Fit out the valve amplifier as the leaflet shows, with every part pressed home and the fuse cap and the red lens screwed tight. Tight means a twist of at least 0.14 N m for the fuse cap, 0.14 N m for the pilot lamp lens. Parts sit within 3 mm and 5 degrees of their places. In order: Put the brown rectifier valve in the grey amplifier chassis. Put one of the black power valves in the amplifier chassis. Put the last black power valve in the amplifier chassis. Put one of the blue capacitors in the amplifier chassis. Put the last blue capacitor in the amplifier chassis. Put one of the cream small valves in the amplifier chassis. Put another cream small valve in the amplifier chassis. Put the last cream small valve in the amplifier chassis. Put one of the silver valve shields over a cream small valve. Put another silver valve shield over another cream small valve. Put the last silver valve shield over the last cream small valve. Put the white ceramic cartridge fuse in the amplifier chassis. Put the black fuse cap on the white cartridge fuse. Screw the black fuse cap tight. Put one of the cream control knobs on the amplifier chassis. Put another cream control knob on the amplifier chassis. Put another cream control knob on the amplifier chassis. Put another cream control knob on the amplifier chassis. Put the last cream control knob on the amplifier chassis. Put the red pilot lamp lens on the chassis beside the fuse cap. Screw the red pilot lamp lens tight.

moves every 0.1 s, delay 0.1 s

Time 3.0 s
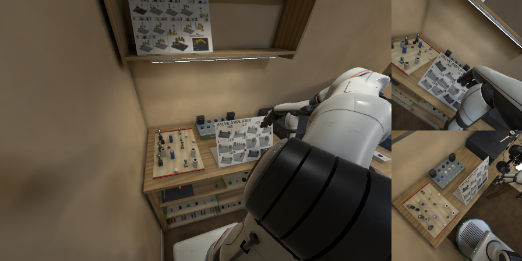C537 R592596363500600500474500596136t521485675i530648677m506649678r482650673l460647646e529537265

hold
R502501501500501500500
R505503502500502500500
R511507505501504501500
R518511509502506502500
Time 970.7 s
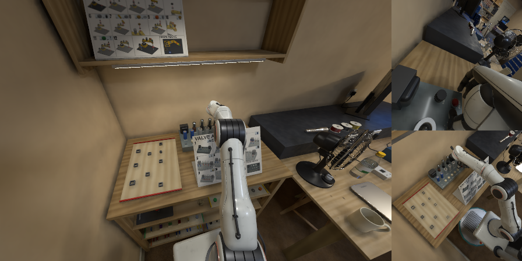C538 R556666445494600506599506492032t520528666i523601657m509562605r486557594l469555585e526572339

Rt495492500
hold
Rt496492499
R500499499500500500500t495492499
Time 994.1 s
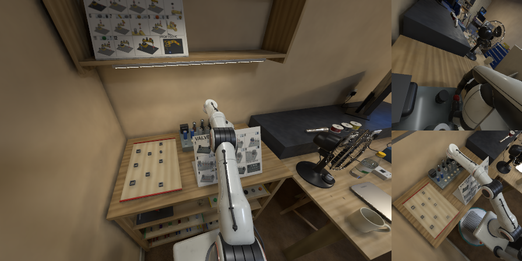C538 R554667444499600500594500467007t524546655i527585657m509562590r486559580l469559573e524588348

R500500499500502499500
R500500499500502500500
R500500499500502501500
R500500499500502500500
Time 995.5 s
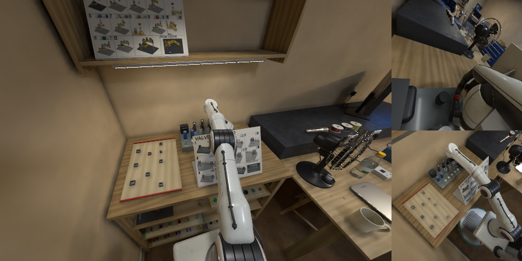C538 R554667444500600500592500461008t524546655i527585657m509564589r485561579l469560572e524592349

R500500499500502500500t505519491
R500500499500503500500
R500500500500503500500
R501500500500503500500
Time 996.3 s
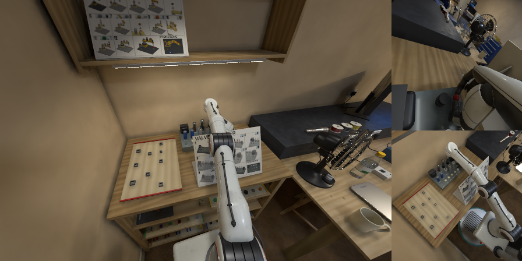C538 R554667445500600500589500454008t525546654i527586657m509564589r485561579l469560572e524598351

hold
hold
hold
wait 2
R501499499
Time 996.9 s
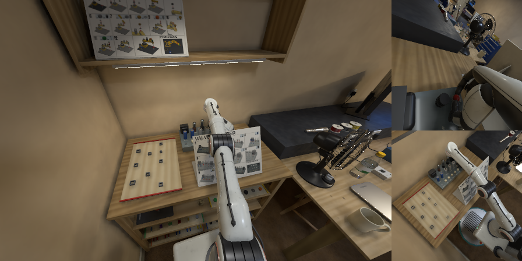C538 R554668445500600500588500452008t525546654i527586657m509564589r485561579l469560572e524600352

R500499498
hold
hold
hold
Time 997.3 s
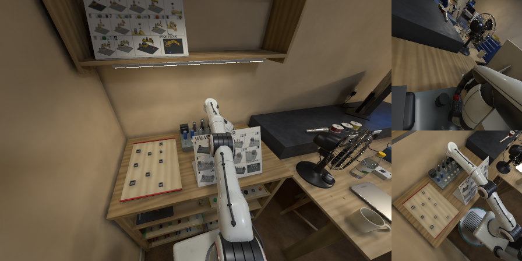C538 R555667443500600500588500452008t526546655i527585657m509564589r485561579l469560572e526599351

hold
hold
R501498499
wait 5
Rt505519491
hold
hold
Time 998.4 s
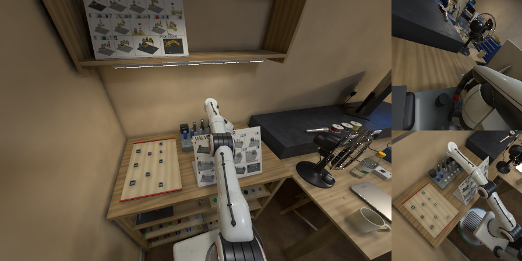C538 R554667444500600500588500452008t526546655i527585657m509564589r485561579l469560572e524599351

R501497499
hold
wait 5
R500499499
hold
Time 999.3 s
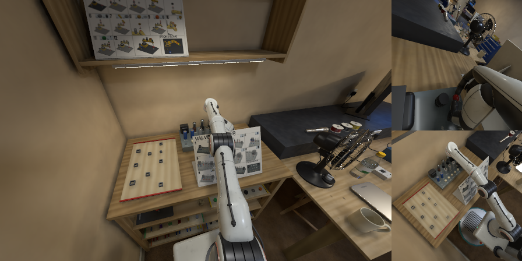C538 R555667443500600499588500452008t527546655i527585657m509564589r485561579l469560572e526598350

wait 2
Rt502512495i501488494
R501498499t500502499i500498499
R501497499t500499500i500501500
Rt500498500i500502500
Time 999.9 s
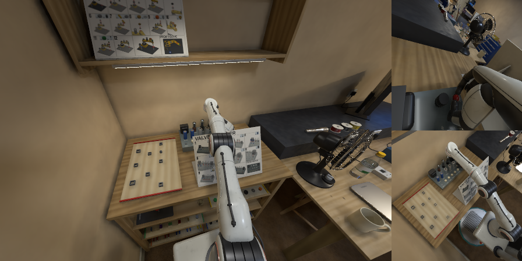C538 R554667444500600500588500452008t527545655i527585657m509564589r485561579l469560572e524598351

Rt500498500i500503500
Rt500497500i500504500m500500501r500500501l500500501
R500499499t499496500i499506500m500499507r500499502l500499502
Rt498497500i498505500m500497510r500497509l501497508
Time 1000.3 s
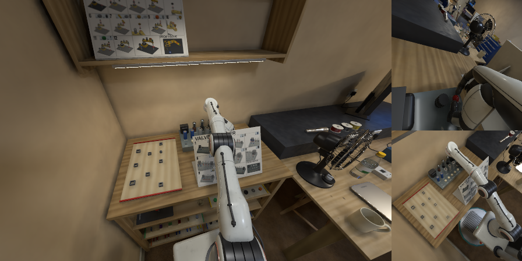C538 R554667444500600500588500452012t527543655i527588657m509564589r485561579l469560572e524598351

Ri498503499m500498511r500498506l502495507
Rm500500508r501496506l501498507
Rt499500500m500501506r501498505l500501504
Ri499500500l500501504
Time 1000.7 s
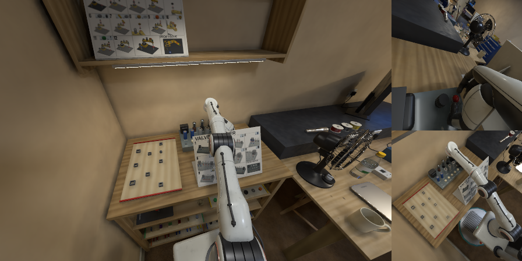C538 R554667444500600500588500452016t525540655i525593656m509561601r486557587l470555580e524599351

Rm500500502r500500503
R500497499r499501502
R501495499500499500500r499501502l501499501
R501492499500497500500
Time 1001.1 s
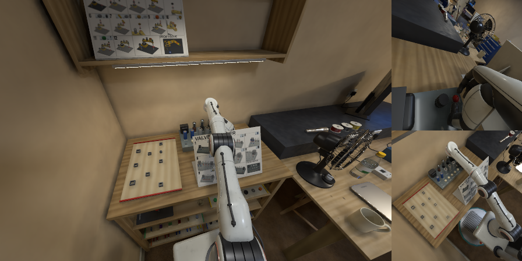C538 R554667444500600500588500452016t524540655i524593656m509562605r486556592l469556584e524599351

R501491500500495500500
R501491500500492500500
R500494499500489500500
R500495499501487500500
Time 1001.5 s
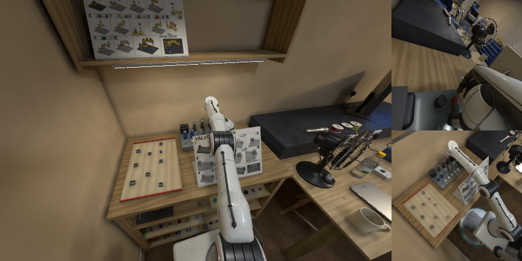C538 R554664445500600499591500459016t524540655i524593656m509562605r486557593l470555585e524594350

R500496499501486500500
R500496499500486500500
R500496500500486500500
R501497500501487500500
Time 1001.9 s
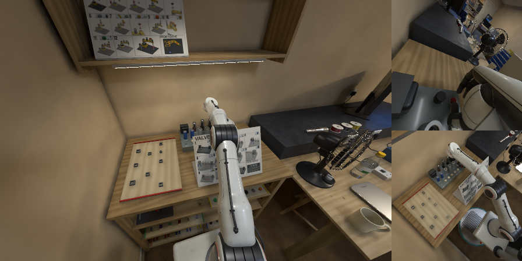C538 R554662445500600499598500479016t524540655i524593656m509562605r486557593l470555585e524582344

R501498499501487500500
R500499499501486500500
R500499499501486500500
R501498499501487500500
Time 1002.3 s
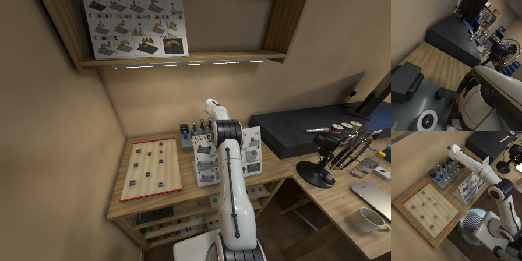C538 R554662445500600499600500500016t524540655i524593656m509562605r486557593l470555585e524573339

R501498499500487500500
R500498499500486500500
R500499499501486500500
R500499499501487500500
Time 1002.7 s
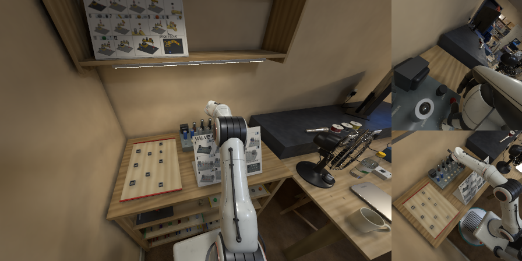C538 R555662445500600499598500521016t524540655i524593656m509562605r486557593l470555585e525567334

R500499499501487500500
R501498499501486500500
R501498499500486500500
R501498499500487501500
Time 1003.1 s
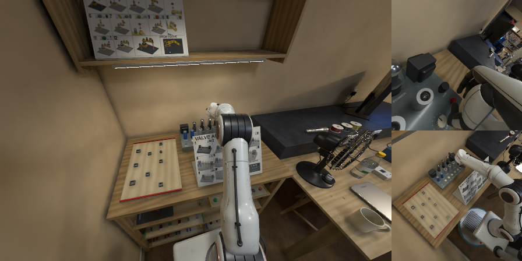C538 R555662445501600499591500541016t524540655i524593656m509562605r486557593l470555585e526562330

R500500499501487501500
R500500500501486500500
R500500500501486500500
R501501499501487500500
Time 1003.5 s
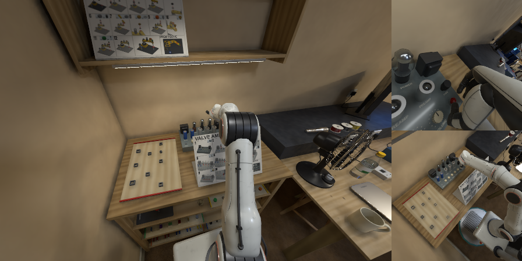C538 R554663445501600499581500559016t524540655i524593656m509562605r486557593l470555585e528558326

R501501499500487500500
R500502499500486501500
R501502500501487501500
R501503499501489501500
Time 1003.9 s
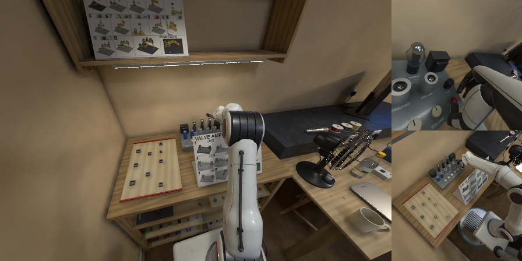C538 R554664445501600499567500575016t524540655i524593656m509562605r486557593l470555585e530556324

R500504499501491500500
R500503499501494500500
R500502499500497501500
hold
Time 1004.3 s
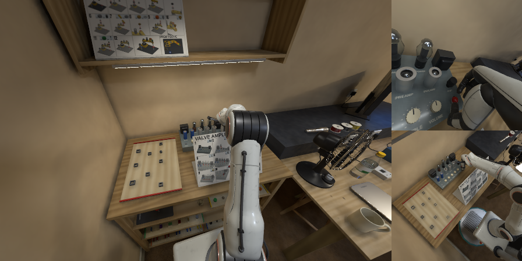C538 R555665445501600500555500583016t524540655i524593656m509562605r486557593l470555585e532556323

hold
hold
R500500499
R500501499
R500502499
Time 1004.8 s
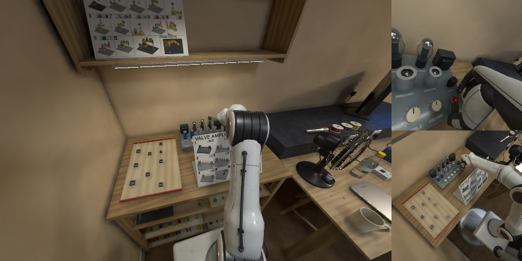C538 R555666445500600500555500584016t524540655i524593656m509562605r486557593l470555585e532556323

R500501499
R500501499
R500501499
R500501499
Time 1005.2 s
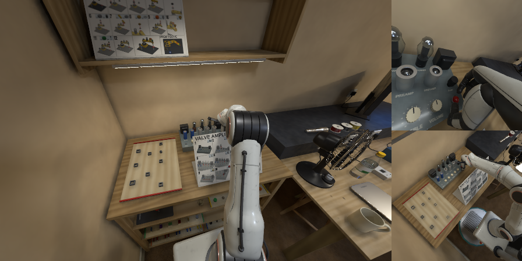C538 R555667445500600500555500584016t524540655i524593656m509562605r486557593l470555585e532556323

hold
hold
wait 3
R499500498500499499500
R498500497t500503499i500497499m500500499r500500499l500500499
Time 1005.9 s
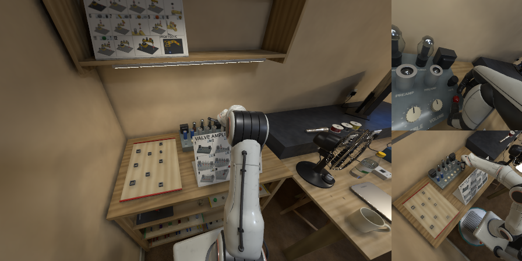C538 R555667445500600500555500584016t524540655i524593656m509562605r486557593l470555585e532556323

R499500498t500502500i500498500m500500501r500500501l500501500
R500500499501500500500t500503499i500497499m499500500r500501500l500500499
Rt500505498i501495498m500500496r500501497l500501497
Rt500499500i500499500m500500501r500501500l501500500
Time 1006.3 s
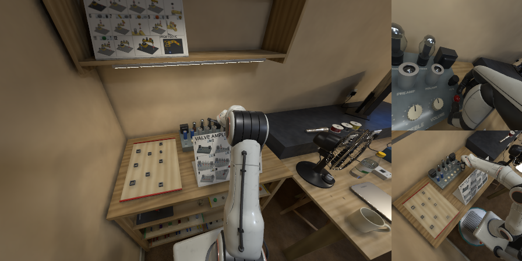C538 R554668445501600500554499584012t525543654i525591656m509562605r486557593l470556584e532556323

Rt500501500i500498500m500500499r500500499l501500500
Rt500498501i500502501m500500503r500500502l500499502
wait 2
Ri500496500
Rt500501500
Ri500496500
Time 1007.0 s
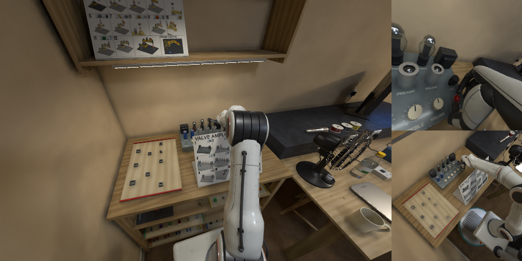C538 R554668445501600500554499584013t524542654i525590656m509561605r486557593l469555584e532556323

Ri500496500
Ri500496500
Rt500501500i500499500l501500500
Rt500504498i500497498m500501498r500500498l501501498
Rt501507498i501495497m500500495r500500496l501501496
Rt501507498i501494497r500500496
Rt500507498i501493497m500500495r500500496l501501496
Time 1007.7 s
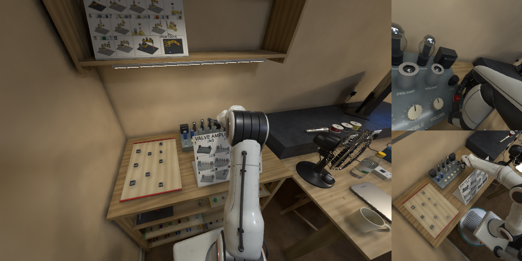C538 R554668445501600500554499584009t524544654i525586656m509562603r486557591l470556582e532556323

Rm500500496r500500496l501501497
Rt500504499i500496499m500500496r500501496l501501497
Rt500503499i500497499m500500496r500501496l500501497
R500500499500502500500m500501498r500502498
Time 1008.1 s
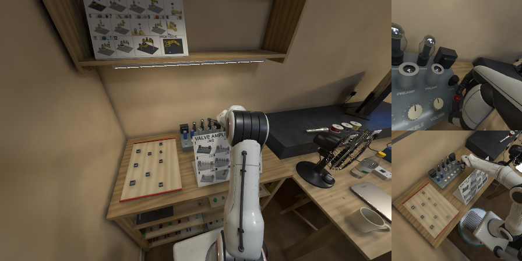C538 R554668445501600500554499584008t524545654i525586656m509562597r486558586l470557578e532556323

R500500499500506500500m500501500l500499500
R500500498500508500500
R500500498500509500500m500500501r499500501
R500499499500510500500
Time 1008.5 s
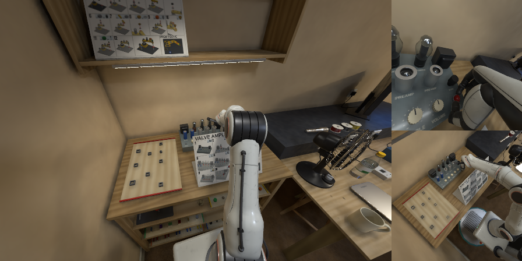C538 R554668445500600500560499580008t524545654i525586656m509563595r486559585l470557577e531556323

R500500499500510499500
R500500498500510499500
R500500498500510500500
R500500499499510500500
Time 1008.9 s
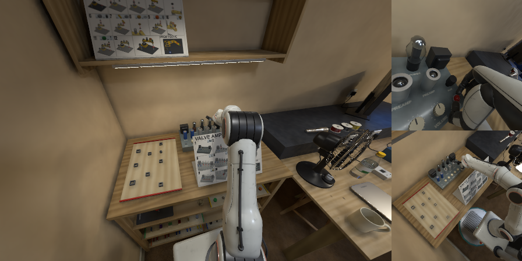C538 R554668445501600501571499570008t524544654i525586656m509562596r485559585l469557577e529557325

R500500499499509499500
R500499499500507499500
hold
R500500499500501500500
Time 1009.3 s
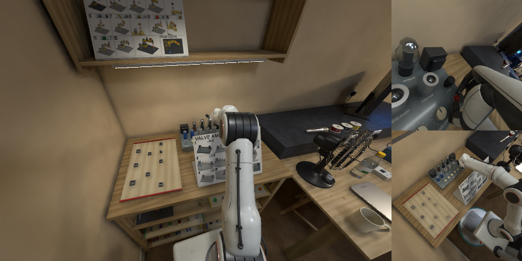C538 R554668445501600500580499560008t524544654i525586656m509562596r485559585l469557577e528559327

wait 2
Rt501502500i500498500
Rt500500501i500499500
Rt500499500i500501500
Rt500498500i500502500
Rt500497500i500503500
Rt500497500
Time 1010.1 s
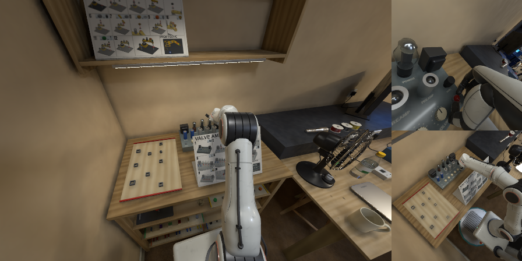C538 R554668445501600500580499559010t524544655i525587656m509562596r485559585l469557577e528559327

hold
Rt501500500i499502500m500500504r500500503l500500502
Rt501501500m500499506l500499505
Rm500500507l501499506
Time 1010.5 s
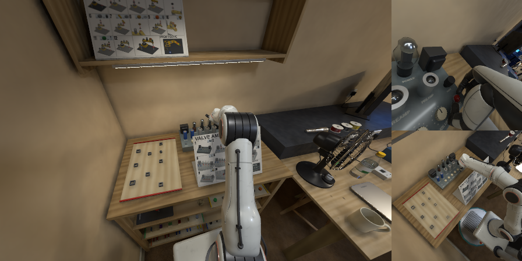C538 R554668445501600500581499559014t524541654i525590657m509562598r486559587l469557578e528559327

R500499499500497500500m500500503r500500503l501499504
R500499499500492500500m500500503r500500503l501500502
R501498499500489500500m500500503r500500503l501500502
R501498499500488500500
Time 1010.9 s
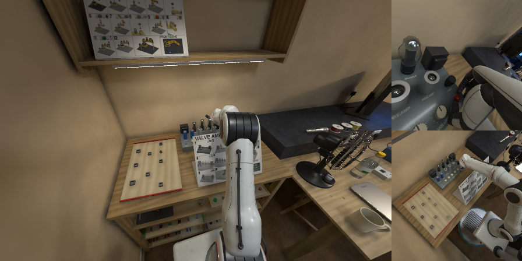C538 R554668445501600500576499565013t524542654i524591657m509561604r486559591l470555583e528559327

R500498500501488501500r500499502
R500499499501488501500
R500499499500488500500
R500499500500488500500r500499501
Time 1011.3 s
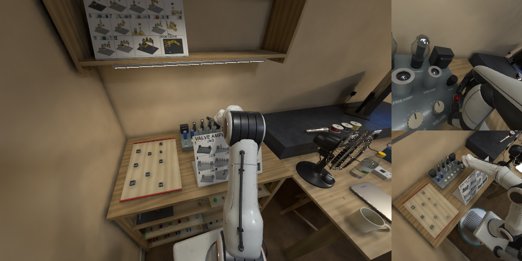C538 R554668445501600500564499577013t524542654i524591657m509562605r486558593l470555585e530557324

R500498500501491500500
hold
hold
R500500499500500501500
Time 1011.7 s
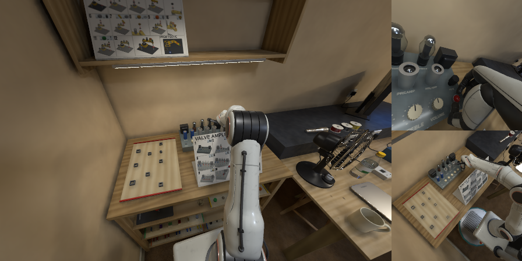C538 R554668445501600500554499584013t524542654i524591657m509562605r486557594l470555585e532556323

hold
hold
hold
Rt500505500i501495500
hold
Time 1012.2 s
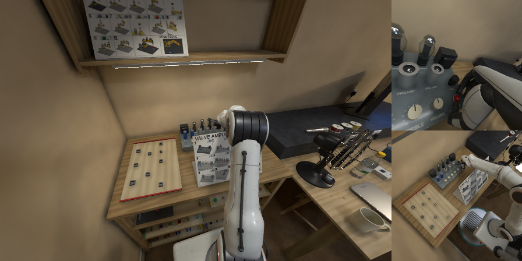C538 R554668445501600500554499584013t524542654i524591657m509562605r486557594l470555585e532556323

Ri501495500
Rt500499500i500499500
Rt500501498i500497498m500500499r500500499l500500499
Rt501505498i501495497m500500496r500500496l500500496
Rt501507497i501493496m500499495l501500496
Rm500500495r500500496l501501496
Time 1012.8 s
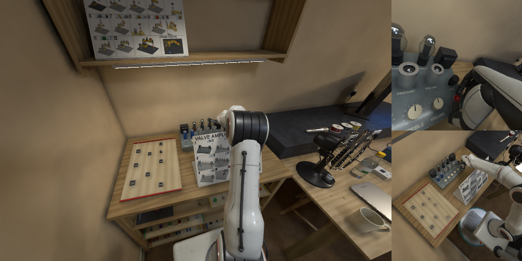C538 R554668445501600500554499584009t524544654i525586656m509562604r486557592l470555583e532556323

Rt501507498i501493498m500500495r500500496l501501496
Rm500500495r500501496
Rm500500496r500501496l501501497
Rt500508497i501493497m500500496r500501496l500501497
